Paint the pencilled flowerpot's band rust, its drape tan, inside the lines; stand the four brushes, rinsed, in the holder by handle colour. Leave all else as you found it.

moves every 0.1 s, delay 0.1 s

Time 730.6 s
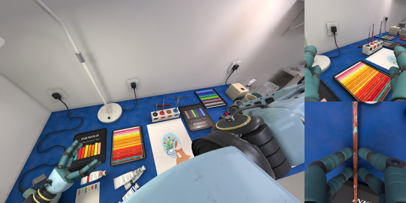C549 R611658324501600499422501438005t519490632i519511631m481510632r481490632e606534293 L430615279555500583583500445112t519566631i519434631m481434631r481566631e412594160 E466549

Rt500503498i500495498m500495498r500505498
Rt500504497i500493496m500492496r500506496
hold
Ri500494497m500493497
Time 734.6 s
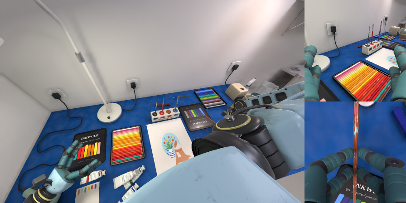C549 R610648324501600499422501438003t519491631i519510631m481509631r481490631e606527287 L431615278555500583583500445112t519566631i519434631m481434631r481566631e413594159 E466549

R493500504 B493497501
R492500504 B493497501
R491499505 B492497500
R489499505 B491496500
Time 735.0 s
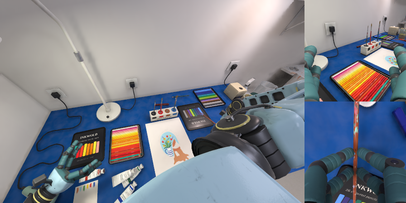C548 R609649329501600499423501437003t519491631i519510631m481509631r481490631e608528292 L433615278554500584584500446112t519566631i519434631m481434631r481566631e417595159 E466549

R489499507 B490496500
R488499507 B489495501
R487500508 B488495501
R486500507 B487495501
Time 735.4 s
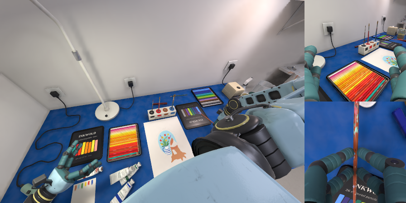C550 R607648327501600499421501438003t519491631i519510631m481509631r481490631e608528289 L433615278556500583583500444112t519566631i519434631m481434631r481566631e415594159 E466549

R486500508 B487495500
R485499508 B486494500
R484499510 B485494500
R483500510 B485494501
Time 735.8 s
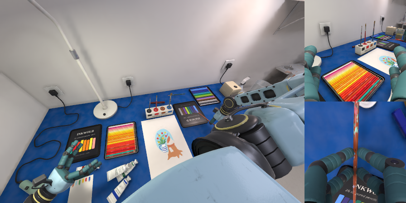C549 R601650332501600499422501438003t519491631i519510631m481509631r481490631e608530292 L433617278555500583583500445112t519566631i519434631m481434631r481566631e415596159 E466549

R483499510 B485493501
R482499510 B484493501
R483500511 B484493501
R483500510 B484493501
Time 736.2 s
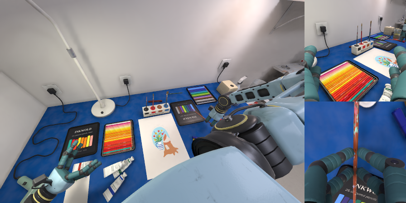C549 R597650334501600499422501437003t519491631i519510631m481509631r481490631e608532294 L434617276555501584584500445112t519566631i519434631m481434631r481566631e418596157 E466549

R482499510 B484493500
R481499511 B483493500
R481499511 B483493501
R482499511 B483493501
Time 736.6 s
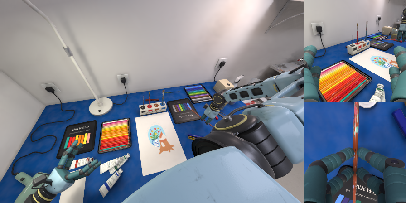C550 R590654335501600499422501438003t519491631i519510631m481509631r481490631e607538292 L433620274555500583583500445112t519566631i519434631m481434631r481566631e416600155 E466549

R482500511 B484493501
R482500511 B484493500
R481500511 B484494501
R482499510 B484494501
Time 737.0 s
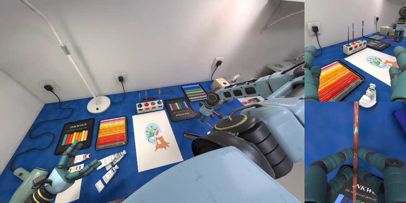C548 R586648344501600499421501438003t519491631i519510631m481509631r481490631e608536300 L434615280556500583583500444112t519566631i519434631m481434631r481566631e417594161 E466549

R482499509501500500500 B485494501
R483499510 B485493500
R484500510 B485494500
R485499510 B486494501
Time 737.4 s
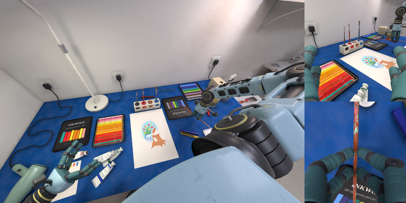C549 R578649346502600500421501438003t519491631i519510631m481509631r481490631e606541301 L432616278556500583583500444112t519566631i519434631m481434631r481566631e415595159 E466549

R485499508 B487494501
R485499508 B487494501
R486500508 B488495500
R488499507 B489496500
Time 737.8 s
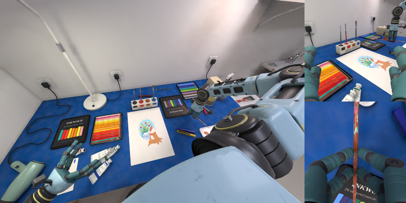C548 R573650350501600500422501438003t519491631i519510631m481509631r481490631e606545303 L433617278555501583583500445112t519566631i519434631m481434631r481566631e416596158 E466549

R488499506 B489496500
R489499506 B490496501
R490499505 B491496501
R491499505 B492497500
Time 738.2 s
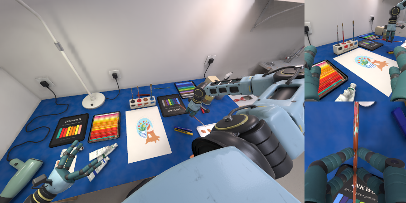C550 R567650351501600500422501438003t519491631i519510631m481509631r481490631e603547304 L431616276555500583583500445112t519566631i519434631m481434631r481566631e414596157 E466549

R492499505 B493497500
R493499503 B494497500
R494500503 B495498500
R495500502 B496499500
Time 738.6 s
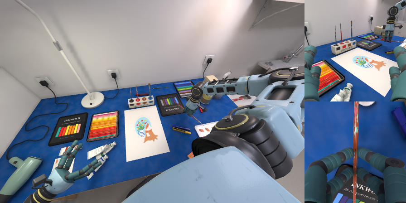C548 R560650352501600500422501438003t519491631i519510631m481509631r481490631e597550304 L427617275555500583583500445112t519566631i519434631m481434631r481566631e410597156 E466549

R496499501 B498499500
R497499501
hold
hold
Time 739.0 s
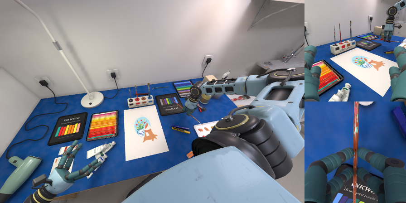C549 R565649355501600500421501439003t519491631i519510631m481509631r481490631e602549308 L432616281556500583583500444112t519566631i519434631m481434631r481566631e412595162 E466549

hold
hold
hold
R500494499e500495500 L500495499e500495500
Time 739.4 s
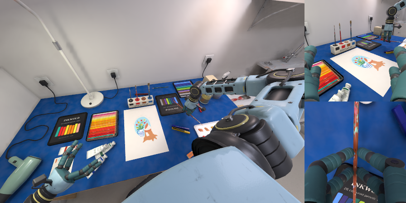C549 R565649355501600500421501439003t519491631i519510631m481509631r481490631e602549307 L432616280556500583583500444112t519566631i519434631m481434631r481566631e412595162 E466549

R500486499e500487500 L500486499e500487500
R500476499e500478500 L500476499e499478500
R500469499e501472499 L500470498e499472499
R500467499e501470499 L500468498e499470499
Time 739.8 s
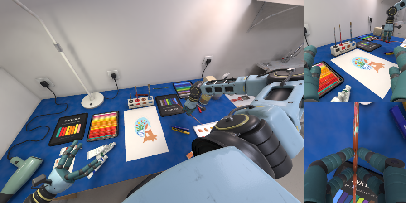C549 R564646354501600500422501438003t519491631i519510631m481509631r481490631e602546306 L432613277555500583583500445112t519566631i519434631m481434631r481566631e414591158 E466549

R500468499e500470499 L500469499e499471499
R500474499e500473500 L500473499e500474500
R500482499e499479502 L500481499e502479501
hold
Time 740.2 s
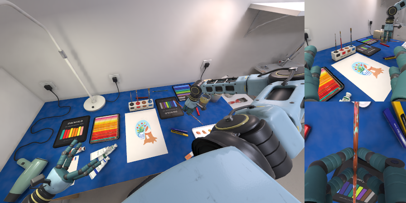C549 R569648353501600500422501438003t519491631i519510631m481509631r481490631e607548305 L437615276555501583583500445112t519566631i519434631m481434631r481566631e418594157 E466549

L500497499
hold
hold
hold
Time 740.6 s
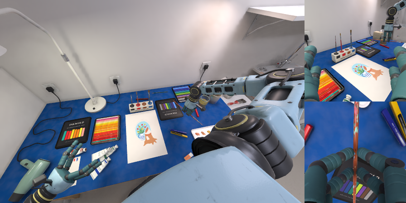C549 R565648355501600500421501439003t519491631i519510631m481509631r481490631e602548307 L432615280556500583583499444112t519566631i519434631m481434631r481566631e413594161 E466549

R501498499500501500500
R501497500501503501500
R502495501501505501500
R503492503502507502500
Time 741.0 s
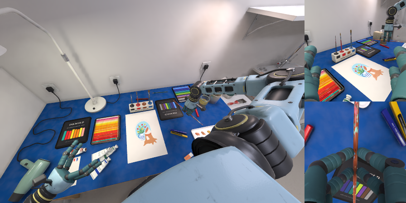C549 R565648355501600500420501440003t519491631i519510631m481509631r481490631e603548307 L432615280556500583583500444112t519566631i519434631m481434631r481566631e414594161 E466549

R504490504502509502500
R505489505503510502500
R506488505503511502500
R506488505504512502500
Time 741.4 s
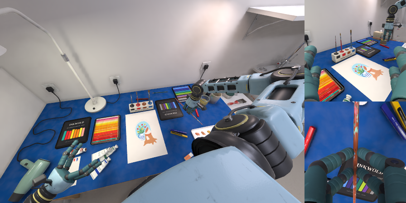C549 R566645357499600503414500448003t519491631i519510631m481509631r481490631e603545306 L432615280556500583583500444112t519566631i519434631m481434631r481566631e413594161 E466549

R507487506504512502500
R506487506504512502500
R506488506504511502500
R506489505505511502500
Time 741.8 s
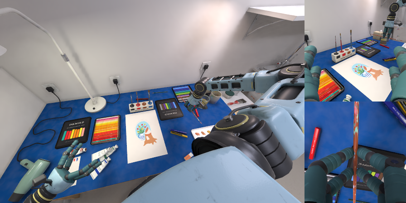C549 R569641359497600507408501461003t519491631i519510631m481509631r481490631e604541304 L432614280556500583583500444112t519566631i519434631m481434631r481566631e413594161 E466549

R506489505505511501500
R506489505505511501500
R505489505505511501500
R505489505505510502500
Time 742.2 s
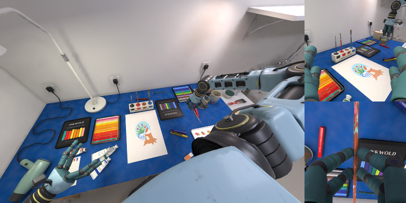C549 R570637362497599513404501473003t519491631i519510631m481509631r481490631e605538302 L432614280556500583583500444112t519566631i519434631m481434631r481566631e413594161 E466549

R505489505505510502500
R506488505505510501500
R507488505505510501500
R507488505506510501500
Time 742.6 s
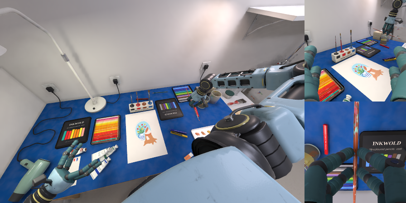C549 R572634364498598519401501485003t519491631i519510631m481509631r481490631e605535300 L432614280556500583583500444112t519566631i519434631m481434631r481566631e413594161 E466549

R507489505506510501500
R506490505506509500500
R506490506506509500500
R505491505506508500500
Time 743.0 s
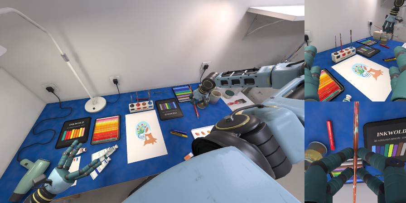C549 R575630366499597526400501496003t519491631i519510631m481509631r481490631e605533298 L432614280556500583583500444112t519566631i519434631m481434631r481566631e413594161 E466549

R505491505506508500500
R506492504506508500500
R506492504507508500500
R507492504507508499500
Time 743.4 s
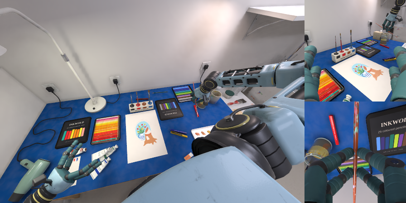C549 R576628368502595532400500506003t519491631i519510631m481509631r481490631e606531296 L432614280556500583583500444112t519566631i519434631m481434631r481566631e413594161 E466549

R506492505507507499500
R507492505506507499500
R507492504506506499500
R507492504507506499500
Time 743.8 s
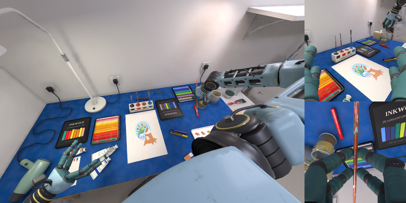C549 R579625370506592539401501514003t519491631i519510631m481509631r481490631e606529295 L432614280556500583583500444112t519566631i519434631m481434631r481566631e413594161 E466549

R508493504507506499500
R508494505507506499500
R508494505507505499500
R507494505507505499500
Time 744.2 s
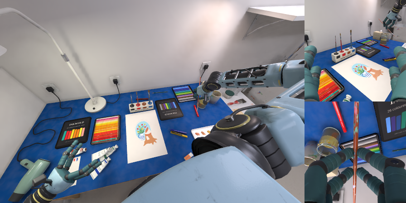C549 R581623372510588546402500521003t519491631i519510631m481509631r481490631e606529294 L432614280556500583583500444112t519566631i519434631m481434631r481566631e413594161 E466549

R507495504507504498500
R507495504507504498500
R508496504507503498500
R508496504507503498500
